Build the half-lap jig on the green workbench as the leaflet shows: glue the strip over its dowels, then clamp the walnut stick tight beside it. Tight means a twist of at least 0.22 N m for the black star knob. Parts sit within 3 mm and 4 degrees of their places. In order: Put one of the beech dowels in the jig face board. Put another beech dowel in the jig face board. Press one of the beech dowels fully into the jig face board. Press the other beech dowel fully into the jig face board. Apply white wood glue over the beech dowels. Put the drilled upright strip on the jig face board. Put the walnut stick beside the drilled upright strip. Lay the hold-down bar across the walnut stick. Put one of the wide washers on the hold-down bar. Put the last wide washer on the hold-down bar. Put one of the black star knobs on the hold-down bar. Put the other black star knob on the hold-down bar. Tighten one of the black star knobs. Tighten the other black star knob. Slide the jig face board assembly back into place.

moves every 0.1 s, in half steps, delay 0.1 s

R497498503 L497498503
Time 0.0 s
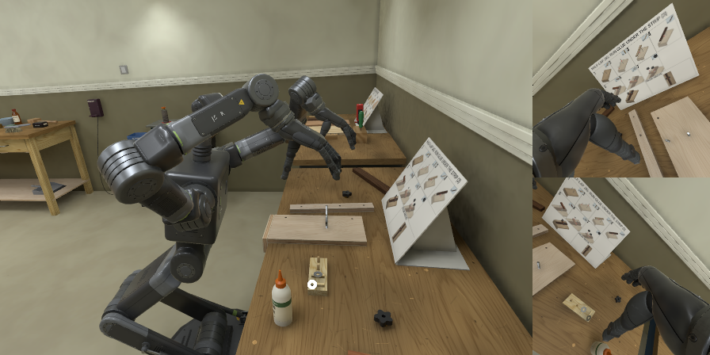C521 R521567430500600500600500495096t515488623i521606624m504606625r487607622l472604602e431546397 L555578518500600500400500505096t515512623i521394624m504394625r487393622l472396602e521575584

R496490502 L496490502
R493474502e497482497 L495472503e493480496
R492454503500500497500e495462496 L493454502500500497500e488464495
R492442503e494448498 L493442502e485454493
R495444503e497444503 L496444502e488458490
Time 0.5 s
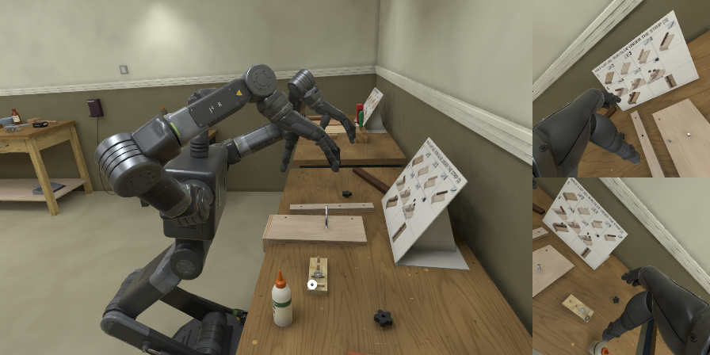C521 R520560430501600500600499495096t515488623i521606624m504606625r487607622l472604602e431542397 L554572518501600500400501505096t515512623i521394624m504394625r487393622l472396602e520571583

R502452501e502446504 L500452503e489464488
R506460502e502450501 L503462503e491468492
R506472502499500502500e503456497 L506476502499500502500e491474498
R503488503 Le497492500
R503498503 L502500504
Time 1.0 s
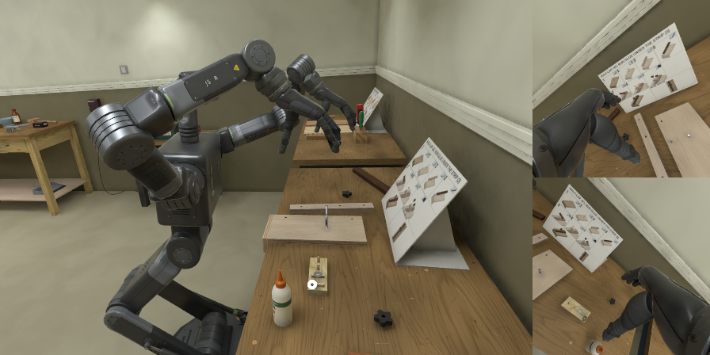C521 R521550430500600500600500495096t515488623i521606624m504606625r487607622l472604602e430528397 L554561518500600500400500505096t515512623i521394624m504394625r487393622l472396602e517561581

L500502503
L499494502500500500500
hold
R495496503
L490498515500504500500e497496516
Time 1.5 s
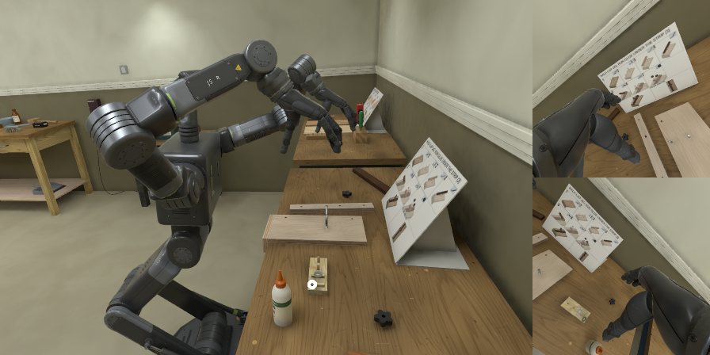C521 R521550430500600500600500495096t515488623i521606624m504606625r487607622l472604602e431528397 L555562518500600500400500505096t515512623i521394624m504394625r487393622l472396602e517562581

L480502533500508500500e490494545
L467504559500514500500e480492581
L457508580500518500500e464488609
L449512593500522500500e449486623
L443512596500524500500e435490627
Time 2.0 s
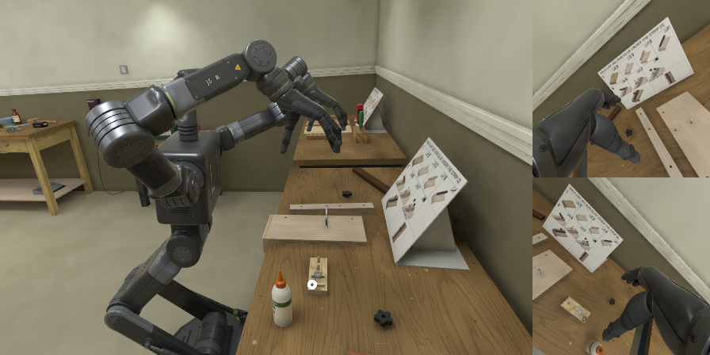C521 R521551431500600500600500495096t515488623i521606624m504606625r487607622l472604602e431528397 L546564533500600501402500518096t515512623i521394624m504394625r487393622l472396602e510560603

L443508596499526502500e430502617
L443510596499526502500e431518604
L446514596499524502500
L449512596500524500500
L450514597502526501500
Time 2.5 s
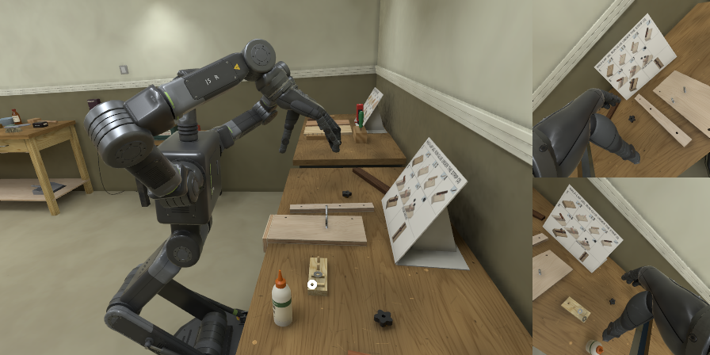C521 R521550431500600500600500495096t515488623i521606624m504606625r487607622l472604602e430528397 L532568558501600500408500539096t515512623i521394624m504394625r487393622l472396602e492565630

L450512597502526501500
L450510594499524502500
L451510590499522502500
L459508575502518501500
L468506555502514501500
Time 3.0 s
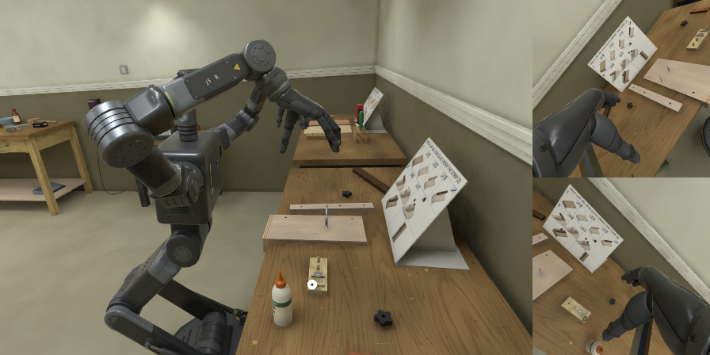C521 R521550431500600500600500495096t515488623i521606624m504606625r487607622l472604602e430528397 L521571580500600500417500556096t515512623i521394624m504394625r487393622l472396602e474573643

L482504530
hold
L502500501500502500500
hold
hold
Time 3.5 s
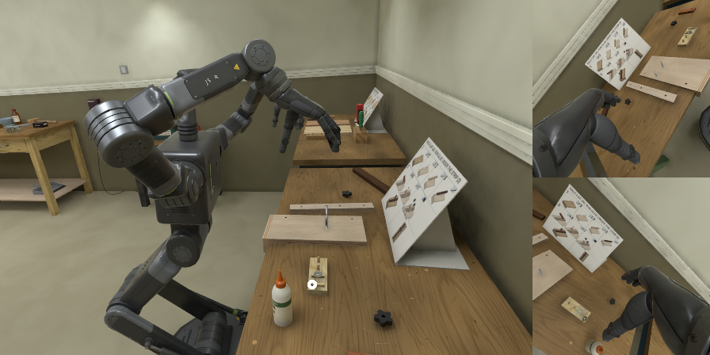C521 R521550431500600500600500495096t515488623i521606624m504606625r487607622l472604602e430528397 L518572585500600500421500561096t515512623i521394624m504394625r487393622l472396602e465576647

hold
Rr500498500
Ri501500500m501500500r500475500l501490505
Ri502500500m502500500r501445484l504460505
Ri502500500r502441459l507438483
Rr502462446l506448457
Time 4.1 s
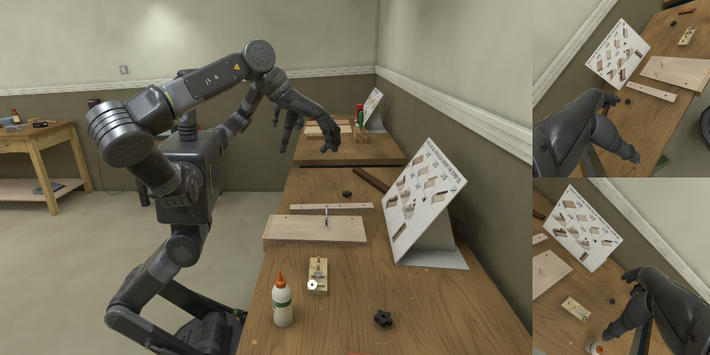C521 R521550431500600500600500495096t515488623i523605624m506606625r488553605l476563606e430528397 L518572585500600500421500561096t515512623i521394624m504394625r487393622l472396602e465576647

Rr501487462l503476456
Rl500497473
Rr501500496l500500493
Rl501500498
R501500496l501500498
R498500487503502500500l501500498
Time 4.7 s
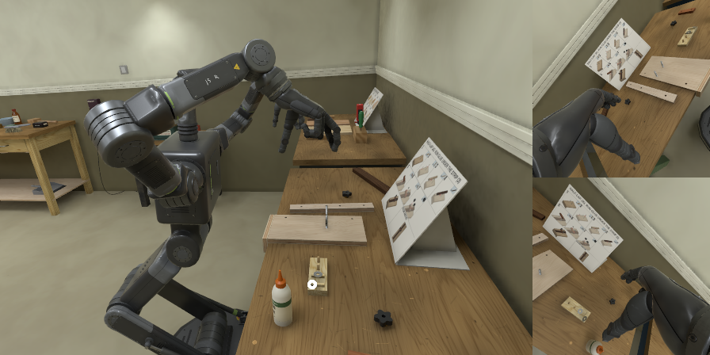C521 R521550431500600500600500495096t515488623i523606624m506606625r490540567l479538562e430528397 L518572585500600500421500561096t515512623i521394624m504394625r487393622l472396602e465576647

R493502478l500500499
R488504465504502498500l500501499e479520487
R485508456504504498500e473524485
R482512447505504497500e470532479
R480518443507504498500e468540475
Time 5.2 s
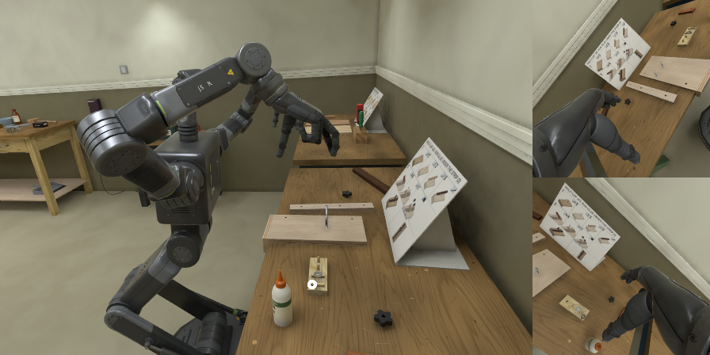C521 R518552423502600503600499493096t515488623i523606624m506606625r490540566l479539559e425534393 L518572585500600500421500561096t515512623i521394624m504394625r487393622l472396602e466576647

R479524442508502497500e468548472
R479532442510500498500e470556471
R481540446511498499500e474562469
R484548454511494499500e481568470
R489554464511490499500e488574471
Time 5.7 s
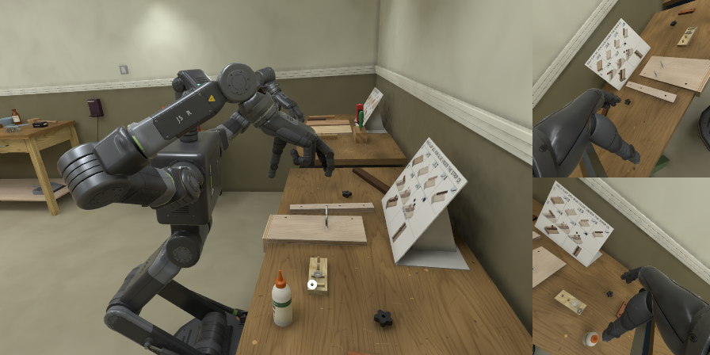C521 R512560409504599512600497493096t515488623i523606624m506606625r490540566l479539559e418549385 L518572585500600500421500561096t515512623i521394624m504394625r487393622l472396602e466576647

R497560476511488499500e498576472 Le497496500
R505562491511484499500e509576474
R513564506510478498500e521576476
R519562521507474498500e533574481
R525556535504470498500e546566484
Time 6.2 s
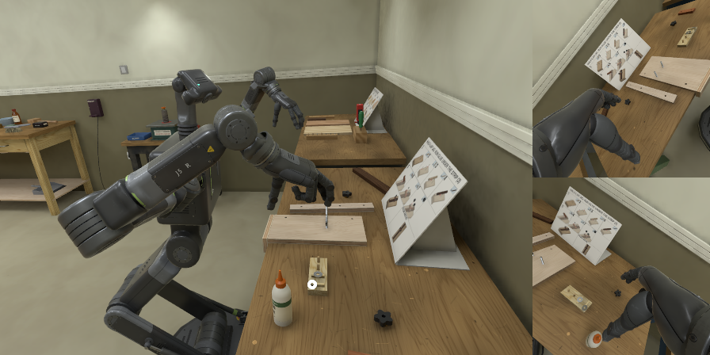C521 R513576406504597523600495507096t515488623i523606624m506606625r490540566l479539559e421569378 L517571585500600500421500561096t515512623i521394624m504394625r487393622l472396602e465576647

R530552547501468498500e556560488
R534542561500464497500e562548493
R532538570497462497500e568540495
R531526572494464495500
R528522575491464495500e578534504
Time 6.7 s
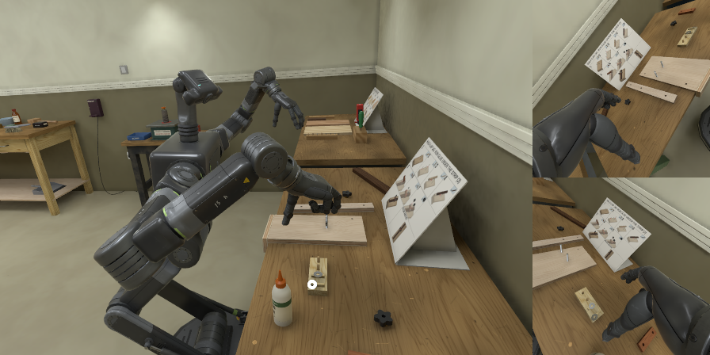C521 R520587420498597523593493537096t515488623i523606624m506606625r490540566l479539559e438582377 L518571585500600500421500561096t515512623i521394624m504394625r487393622l472396602e465575647

R525518575488464495500 L500500500
R522508572485466493500e562496508
R516508567485468493500e542466507
R511502557485472493500e533462508
R506502551487476494500e538474511
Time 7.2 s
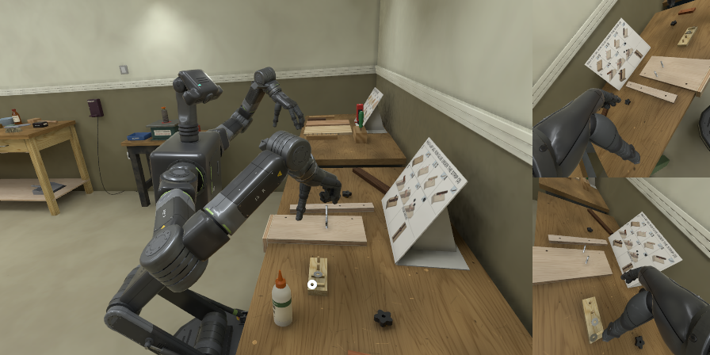C521 R526591436498599512578494562096t515488623i523606624m506606625r490540566l479539559e451582379 L518572585500600500421500561096t515512623i521394624m504394625r487393622l472396602e466576647

R506504542488480495500e538484511
R505502534488482495500e531484511
R505500525490486496500e520486507
R501498517493490496500
R499500510
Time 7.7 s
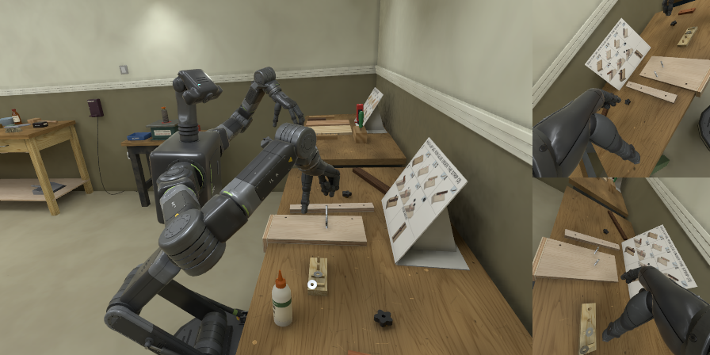C521 R528592446501600501565499576096t515488623i523606624m506606625r490540566l479539559e460577381 L518571585500600500421500561096t515512623i521394624m504394625r487393622l472396602e465575647

hold
R500498500500500500500
hold
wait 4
R497498500
hold
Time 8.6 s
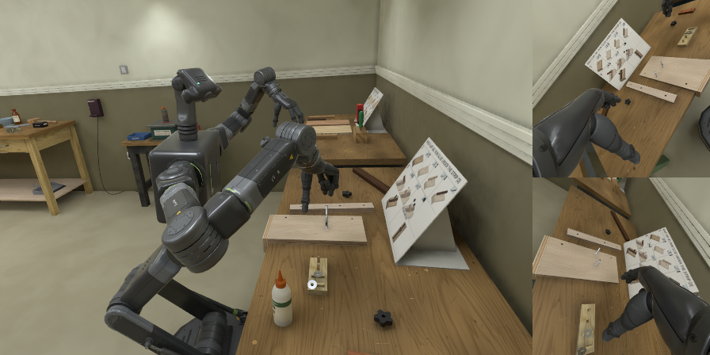C521 R528592448502600499564500577096t515488623i523606624m506606625r490540566l479539559e461576382 L518572585500600500421500561096t515512623i521394624m504394625r487393622l472396602e465575647

hold
R500498500
hold
R500500500t500502501i500495501m500498500
R500518500t500507501i500489501m500492500
R498542499t500511501i501486501m500488500
R498564499t500512501i501488500m500488500
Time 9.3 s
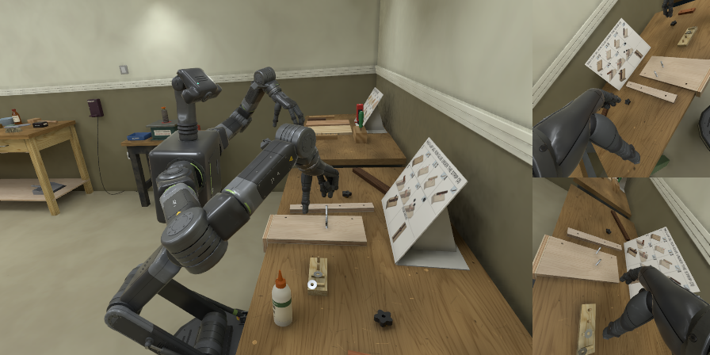C521 R528596448501600499564500577087t515495624i523595626m506599625r490540566l479539559e460578381 L518572585500600500421500561096t515512623i521394624m504394625r487393622l472396602e465575647

R498576499t500512500i500489500m500488500
R500580500t500512500i500489500m500488500
R501582498t500512500i500488500m500488500
R501582498t500512500i500489500m501488500
R501580498t500511500i500488500m501488500
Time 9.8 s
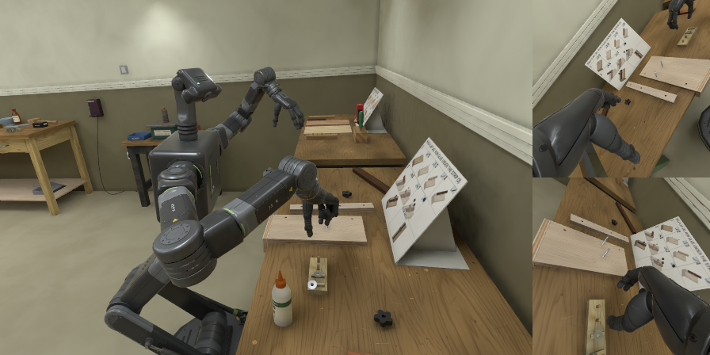C521 R528617448501600499564500577051t515513625i524577626m506580625r490540566l479539559e455583380 L518572585500600500421500561096t515512623i521394624m504394625r487393622l472396602e465575647

R500570500t500510500i500489500m500488500
R498558499t500510500i500494500m500489500
R498546499t500509500i500496500m500495500
R498534499t500504500m500497500
R497518500t500500499
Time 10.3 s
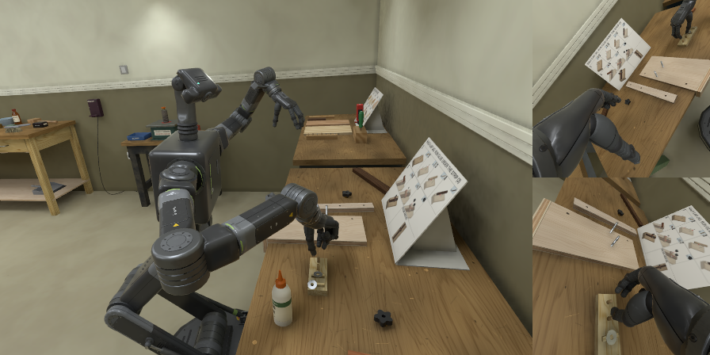C521 R528632447501600499564500577025t515527625i524566626m507567625r490540566l479539559e453586379 L518572585500600500421500561096t515512623i521394624m504394625r487393622l472396602e465575647

Rt500501499i500498499m500498499r500500499l500500499
Rt500502500i500500499m500499500r499500500l500500501
R500498500
Ri500501500l500500501
Ri500500501
hold
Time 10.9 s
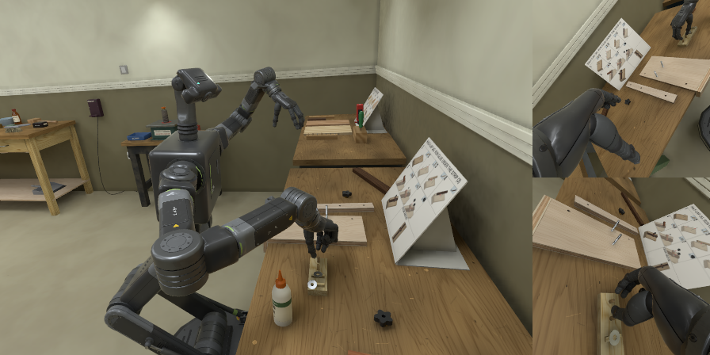C521 R528632447502600499564500577022t515528624i524565626m506565625r490540566l478539560e453587379 L518572585500600500421500561096t515512623i521394624m504394625r487393622l472396602e465575647

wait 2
R502510501500498500500e504496501
R502522504499498502500e507498501
R502524504
R502522501
R500518500
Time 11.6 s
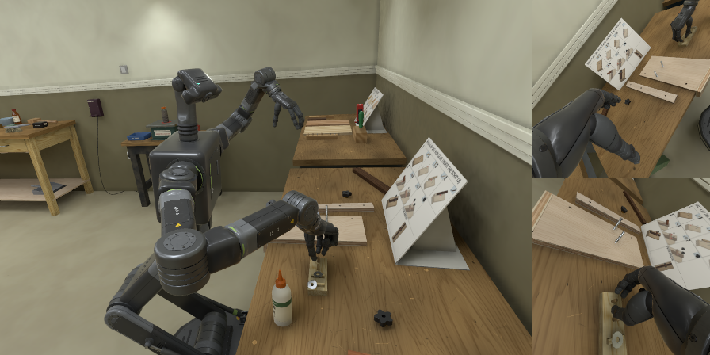C521 R528636448501600498563501578022t515528624i524565626m506565625r490540566l478539560e454587380 L518572585500600500421500561096t515512623i521394624m504394625r487393622l472396602e465575647

R497514500
hold
R498502499
hold
hold
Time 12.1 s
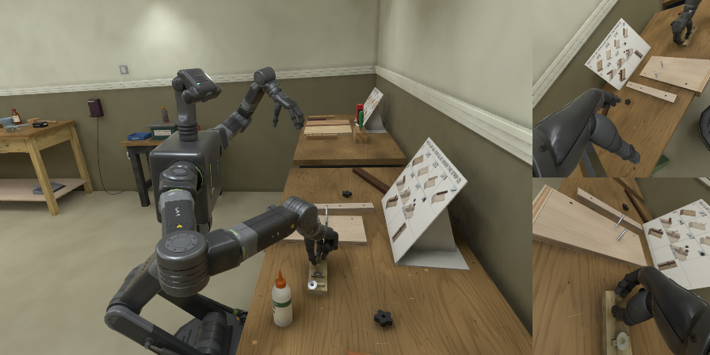C521 R528639448501600498563501578022t515528624i524565626m506565625r490540566l478539560e454587379 L518572585500600500421500561096t515512623i521394624m504394625r487393622l472396602e465575647

R500498500
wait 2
Rt500505500i500494500m500495500
hold
Rt500505500i500494500m500495500
Rt500505500i500493500m500494500
Ri500494500m500495500
Rt499504500i500493500m500494500
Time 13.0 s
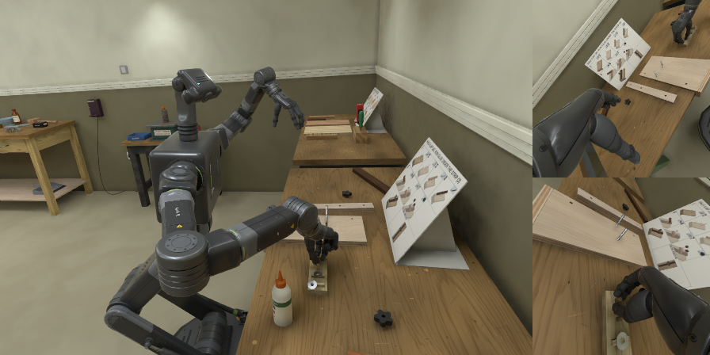C521 R528639448501600498563501578007t516535624i524557626m506558626r490540566l478539560e454587379 L518572585500600500421500561096t515512623i521394624m504394625r487393622l472396602e465575647

Rt499505500i500495499m500494500
Rt500505500
Rt500502499i499497499m500498499
Rr500500498l501500498
hold
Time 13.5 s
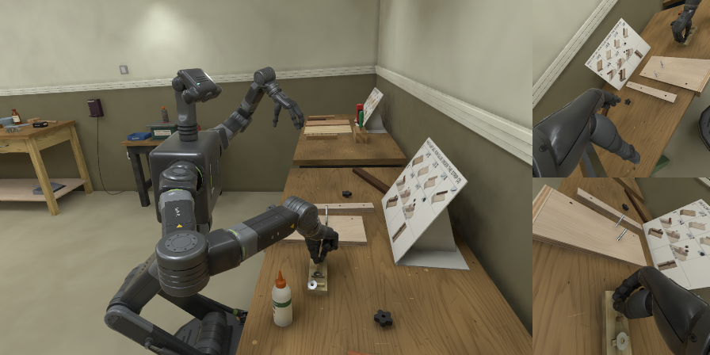C521 R528639448501600498563501578000t515538625i524551626m507553626r490540566l478539560e454587379 L518572585500600500421500561096t515512623i521394624m504394625r487393622l472396602e465575647

Rt500503499r500500497l500500498
hold
R500498500
R500492500
R500486500
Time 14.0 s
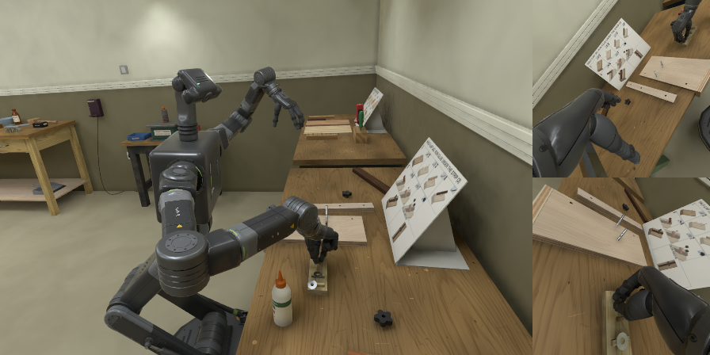C521 R528639448501600498563501578000t515537624i524551626m507554626r490540563l478539558e454587380 L518572585500600500421500561096t515512623i521394624m504394625r487393622l472396602e465575647

R500482500
R500480500
R498474499
R498472499
R500480500
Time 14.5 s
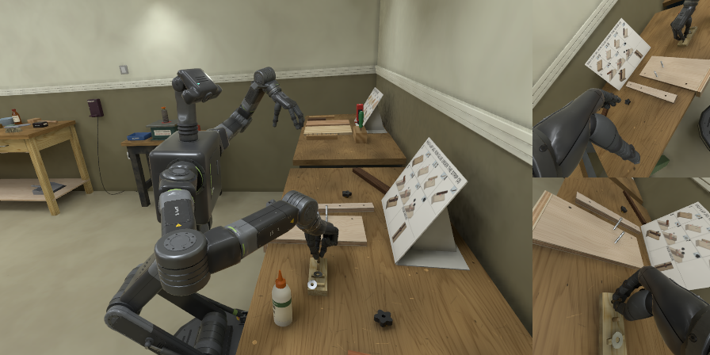C521 R528634448501600498563501578000t515538624i524551626m507554626r490540563l478539558e454586379 L518572585500600500421500561096t515512623i521394624m504394625r487393622l472396602e465575647

hold
hold
hold
R495488515500496500500
R490478533500492500500
R483478562500486500500
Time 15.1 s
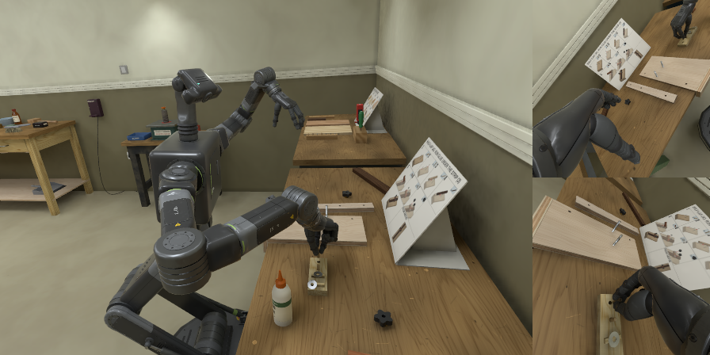C521 R527632449501600498562501578000t515538624i524551626m507554626r490540563l478539558e454586380 L518572585500600500421500561096t515512623i521394624m504394625r487393622l472396602e465575647

R478488584500480500500
R475494600500476500500e564502524
R472496605500474500500e573500532
R469498609500474500500e579502540
R467498609503474500500e583506548
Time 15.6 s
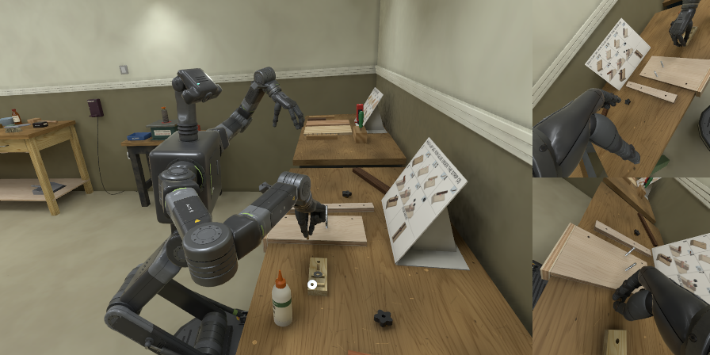C521 R521629473501600498545501589000t515538624i524551626m507554626r490540563l478539558e473587387 L518572585500600500421500561096t515512623i521394624m504394625r487393622l472396602e465575647

R467498609503474500500
R471498607500474500500
R471496607500474500500
R471496607501476498500
R472494600503478500500
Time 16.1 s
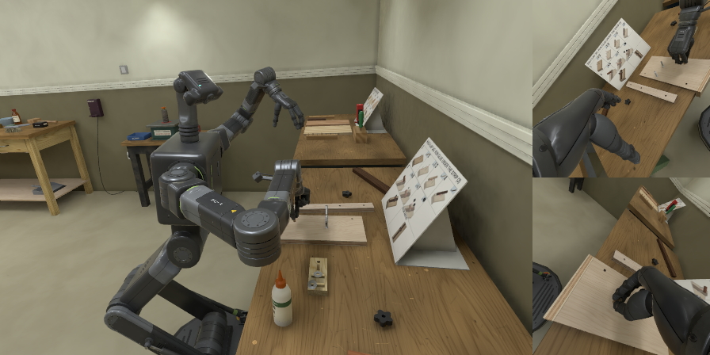C521 R514629502501600499523501597000t515538624i524551626m507554626r490540563l478539558e495588405 L518572585500600500421500561096t515512623i521394624m504394625r487393622l472396602e466576647

R474498588503480500500e557498578
R484512555500486500500
R492524525
R495528506
R497522500503500500500
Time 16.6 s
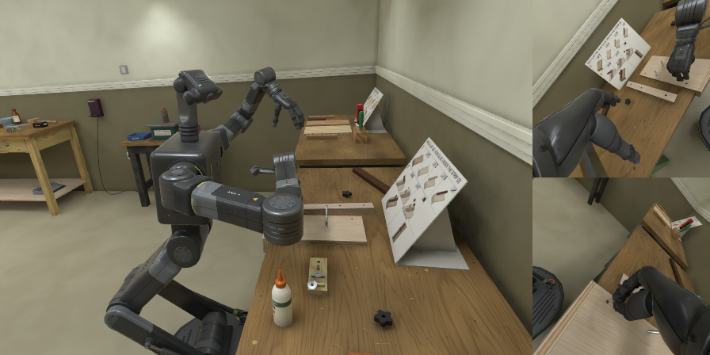C521 R509632518501600499511501599000t515538624i524551626m507554626r490540563l478539558e503590416 L518572586500600500421500561096t515512623i521394624m504394625r487393622l472396602e466576647

R498512499
hold
hold
hold
hold
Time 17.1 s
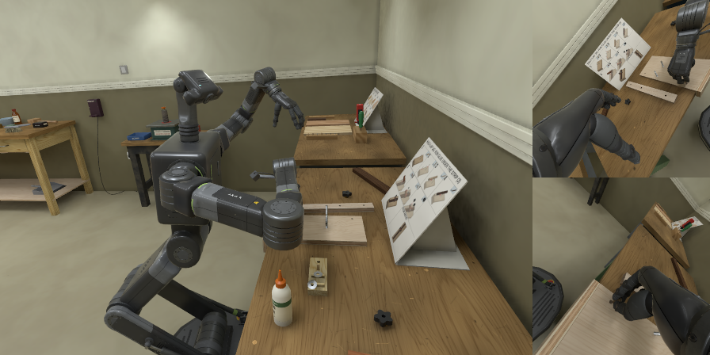C521 R509634518501600500511500599000t515538624i524551626m507554626r490540563l478539558e503591416 L518572585500600500421500561096t515512623i521394624m504394625r487393622l472396602e466576647

hold
hold
hold
R496506499
R493512502
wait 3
